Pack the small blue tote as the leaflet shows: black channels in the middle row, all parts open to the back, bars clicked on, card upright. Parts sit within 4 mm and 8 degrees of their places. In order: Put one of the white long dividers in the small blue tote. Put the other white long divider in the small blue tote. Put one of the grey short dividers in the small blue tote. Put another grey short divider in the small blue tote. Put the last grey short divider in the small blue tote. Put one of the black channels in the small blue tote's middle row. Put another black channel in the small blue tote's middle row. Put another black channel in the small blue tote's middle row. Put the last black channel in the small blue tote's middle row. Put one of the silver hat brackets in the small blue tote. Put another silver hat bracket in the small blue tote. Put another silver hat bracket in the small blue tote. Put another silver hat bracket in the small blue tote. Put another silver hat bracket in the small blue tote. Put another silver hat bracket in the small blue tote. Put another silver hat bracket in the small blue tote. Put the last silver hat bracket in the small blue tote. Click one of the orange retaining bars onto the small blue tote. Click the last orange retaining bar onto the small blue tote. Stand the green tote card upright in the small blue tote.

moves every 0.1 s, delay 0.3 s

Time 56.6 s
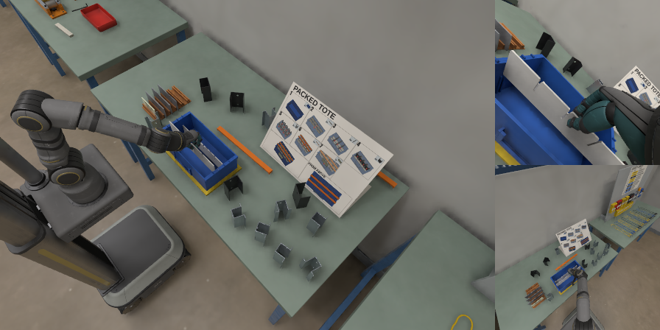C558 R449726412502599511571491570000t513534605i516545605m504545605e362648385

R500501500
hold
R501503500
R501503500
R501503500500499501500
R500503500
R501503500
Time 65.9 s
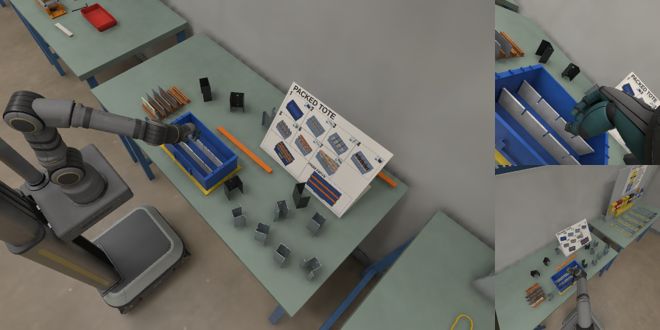C558 R447719416503599511570491571012t513527605i517552605m504552605e358647384

R482500539
R482500539498501500500
R482500540
R482499540499501501500
R481499539499500501500
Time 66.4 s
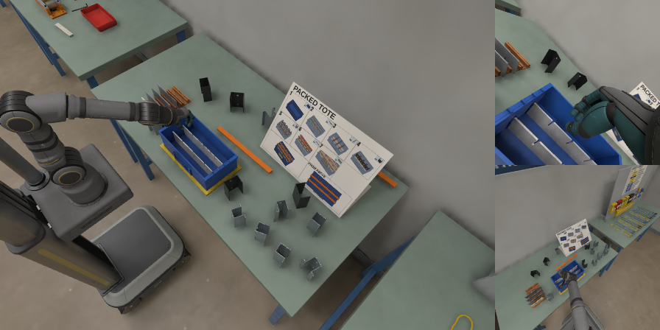C558 R440718432502600508571493570012t513527605i517552605m504552605e354647383

R482499539498500501500
R482500538498501500500
R483500539
R483500538499501500500
R483501538
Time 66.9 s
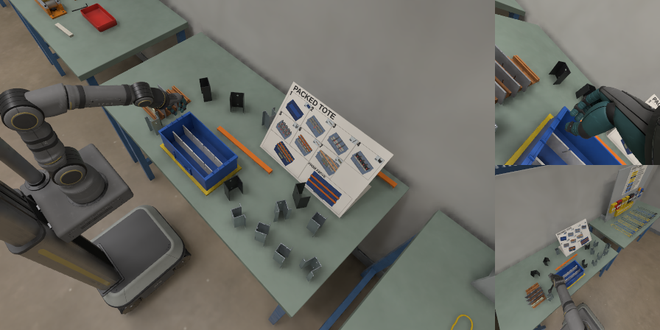C558 R432718449501600506572495570012t513527605i517552605m504552605e353647385

R483501539499501500500
R483501539499501500500
R482499539499501500500
R482499538499501501500
R482500538499501501500
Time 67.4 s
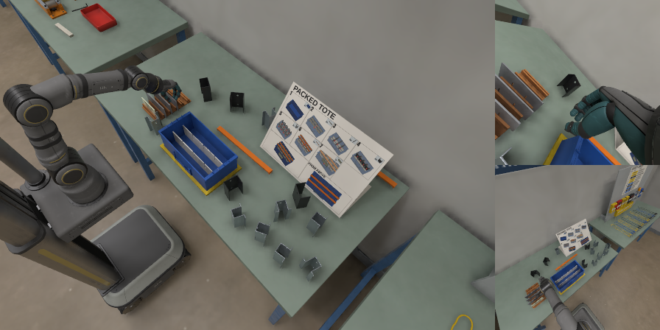C558 R424718466501600503573497569012t513527605i517552605m504552605e356647390

R483500537498501501500
R484499536
R485503533499501500500
R487510528
R489520521
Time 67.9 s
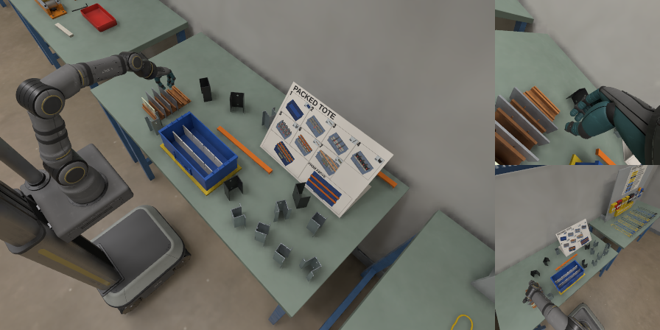C558 R417718482500600501574499568012t513527605i517552605m504552605e360649397

R492528514500500500500
R496531507
R499529502
R500525500
R501520500
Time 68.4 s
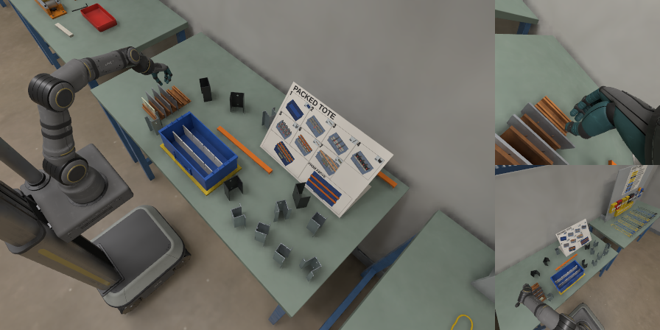C558 R411724494500600500574500567012t513527605i517552605m504552605e363652406

R501514500
R500508500
R500504500
hold
hold
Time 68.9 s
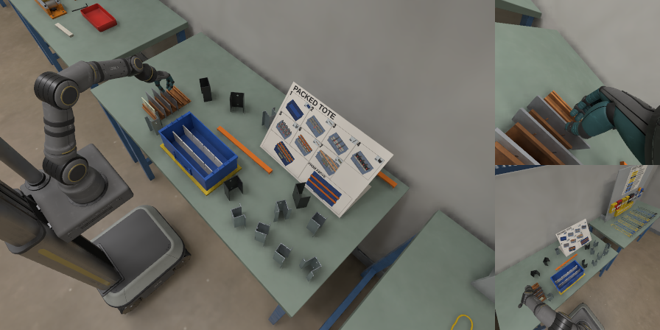C558 R411735494500600500574500567012t513527605i517552605m504552605e364654410

hold
hold
hold
R501499499
R501499498
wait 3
R501501500
R501503501
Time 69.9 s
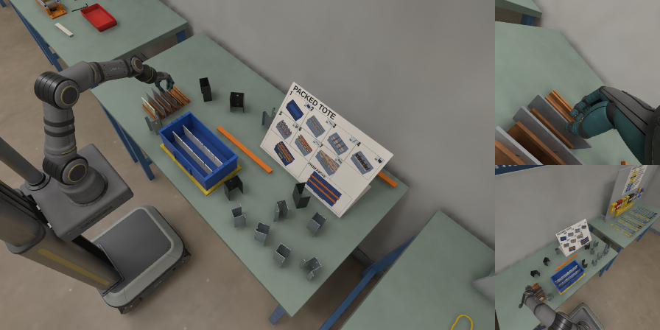C558 R411735494500600500574500567012t513527605i517552605m504552605e364654410

R501506501
R501509501
R501512500
R501513501
R502513501
R502511501
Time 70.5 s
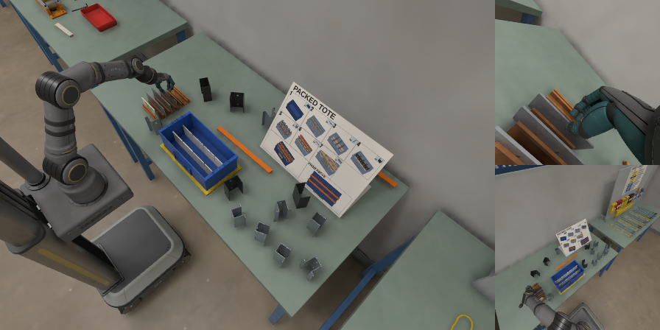C558 R411737494500600500574500567012t513527605i517552605m504552605e365655411

R502508500
R501505500
hold
hold
hold
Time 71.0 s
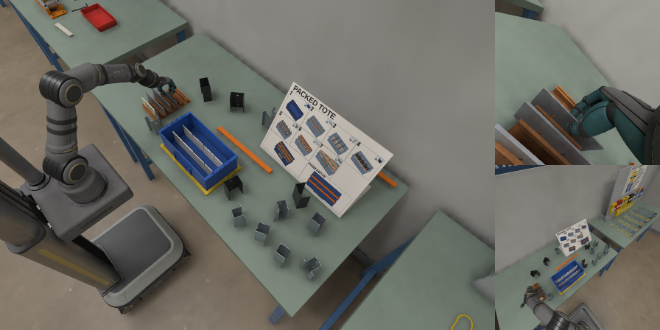C558 R411742495500600500574500567012t513527605i517552605m504552605e365656414

Rt500505500i501497500m500497500
Rt500507500i501494500m500495500
Ri500494500m500495500
Rt500507500i500494500m500495500
Rt500501499i500494499m500495499
Rt501505498i500498499m500499499
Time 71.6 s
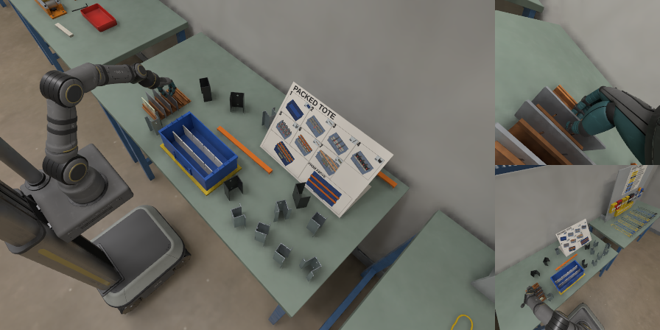C558 R411743495500600500574500567006t513530605i518550606m504549606e366657414

Rt501511495i499495497m500499498
Rt502518493i499492496m500497498
Rt502519493i499491496m500496498
Rt502517493
hold
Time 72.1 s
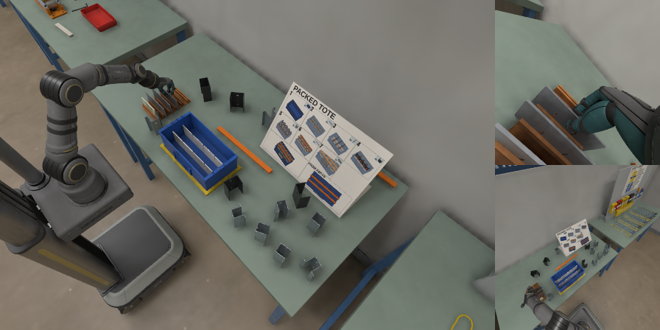C558 R411743495500600500574500567000t513533605i518544605m504545605e366657414

R501498500
R501496500
R501493500
R501491500
R500488500
R500487500
R500485500
R500486500
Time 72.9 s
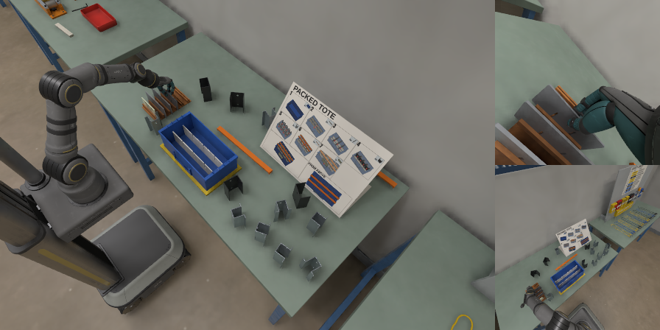C558 R411742495500600500574500567000t513534604i518545605m504545605e365656413

R500486500
R500486499
R501490499
hold
hold
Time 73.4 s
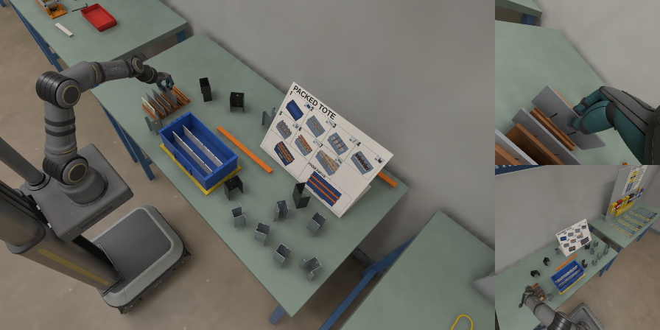C558 R411736495500600500574500567000t513534604i518545605m504545605e365655411

hold
R501497499500501500500
R501494500
R501489500500502500500
R500485500500502500500
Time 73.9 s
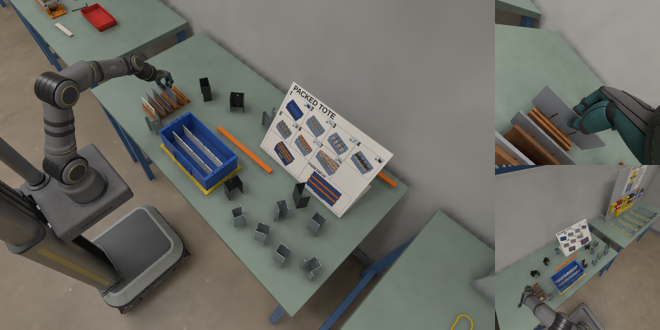C558 R411733495500600500574500567000t513534604i518545605m504546605e365654410

R499480499500503500500t501515494i499490496m500495498
R499475498500504500500
R500470499500505500500
R502467498500506500500
R504467496500508500500
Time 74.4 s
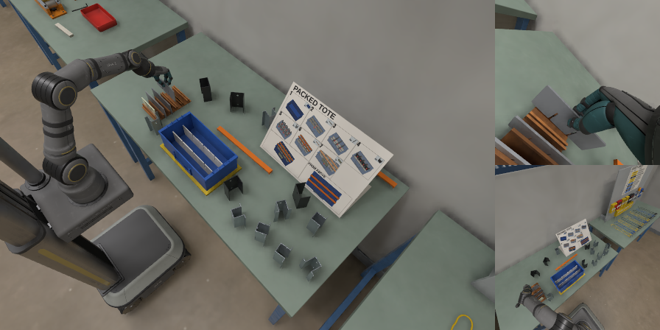C558 R411729495500600500576500565000t512534604i518545605m503546605e364653409

R506470492500510499500
R510474487500512499500
R512479482500513499500
R515487476500515499500
R516493471500516499500
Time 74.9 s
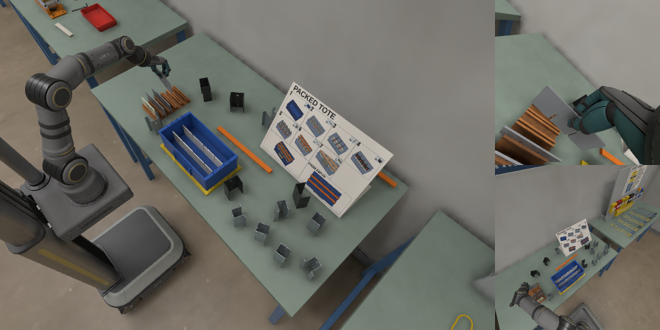C558 R412714493501600500583499555000t512534604i518545605m503546605e361652406

R518498468499517499500
R519499467499518499500
R519499467499518499500
R518500467500518499500
R517500468500518499500
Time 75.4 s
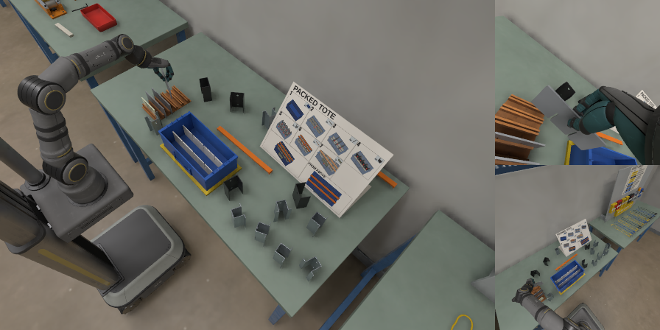C558 R419710482502600499594498534000t512535604i518545605m503546605e359650402

R517500468500518499500i499489495m501494496
R517500468499518499500
R518500466499518499500
R519500466499518499500
R519500466500518499500m500495498
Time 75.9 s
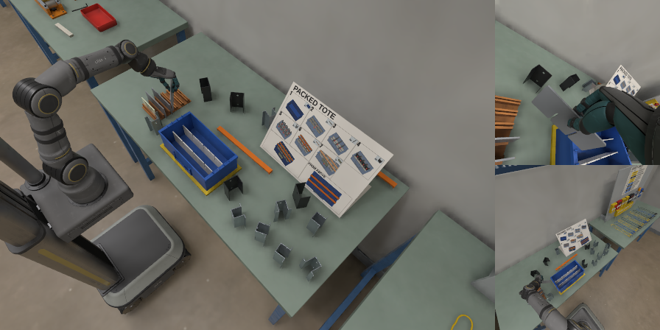C558 R426710467503600499600497507000t512534604i517545605m504545605e358649398

R519500466500518499500
R518498466500518499500
R519498466499518498500
R519498467499518499500
R518499467499518499500
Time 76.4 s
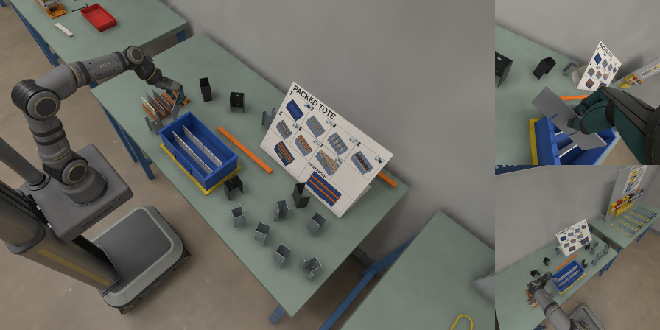C558 R434710452504600497598495479000t512534604i517544605m504545605e358648396

R518499466500518499500
R517500466500518498500
R517500466500518499500
R518500467499518499500
R519499468499518499500
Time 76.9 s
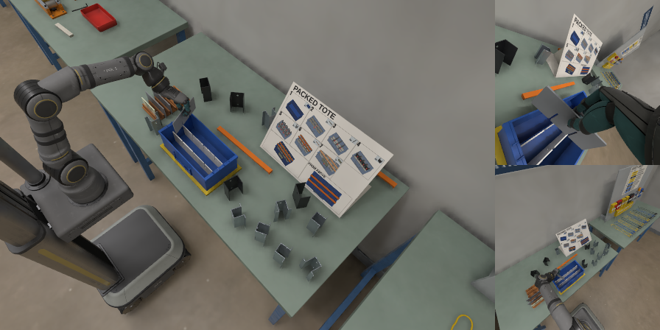C558 R441709439505600496590494456000t512534604i517544605m504545605e360648395

R517501472499516499500
R514504476500513499500
R510509484500509499500
R506514491500505499500
R503517497
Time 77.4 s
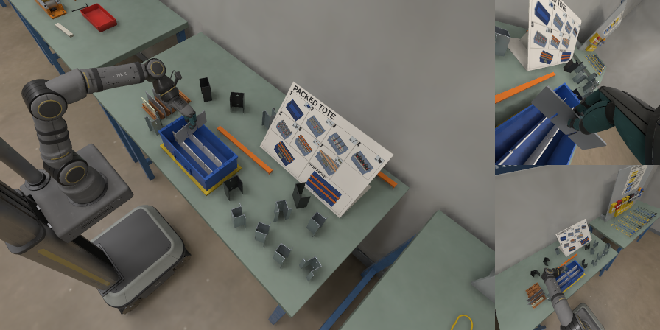C558 R449709424505600494573492432000t512534604i517544605m504545605e363649396

R501517499500501500500
R501512500
R501508499
hold
hold
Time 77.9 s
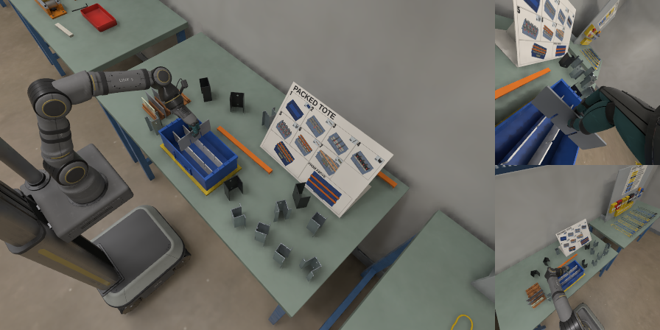C558 R451715420506600493568491427000t512534604i517544605m504545605e365650398

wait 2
R500500500
R500501499
R500502499501501501500
R501502499501502501500
R501502499
R500502499
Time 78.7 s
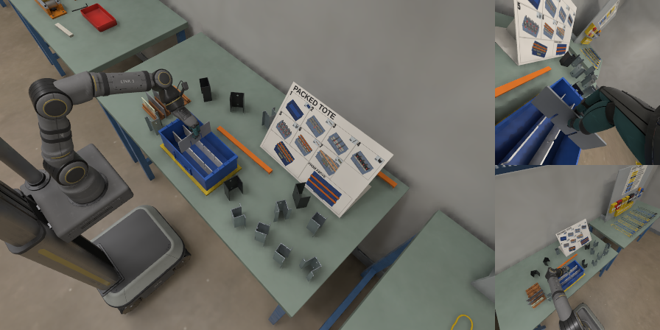C558 R451717420506600493568491427000t512534604i517544605m504545605e366650398

R500502499501501501500
R500502499
R501502499501502501500
R501501500
hold
